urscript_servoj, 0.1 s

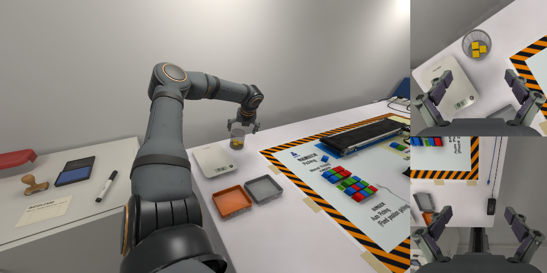R joints 111 -21 4 8 -114 23, 606 8 320, 0 0 -100, 0 -100 0, 106. L joints -20 119 84 97 -62 62, 499 618 149, 17 36 -92, 86 -52 -4, 106. Torso joints 546. Camera 88 85 550, 31 77 -56, 93 -38 0
servoj([1.9383, -0.3668, 0.0761, 0.1403, -1.9868, 0.4015]) # right
rq_move(0) # right
servoj([-0.3520, 2.0693, 1.4676, 1.6979, -1.0790, 1.0831]) # left
rq_move(0) # left
set_torso([0.546])

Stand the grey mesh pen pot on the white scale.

servoj([-0.4490, 2.1291, 1.4111, 1.7163, -1.0128, 1.2010]) # left
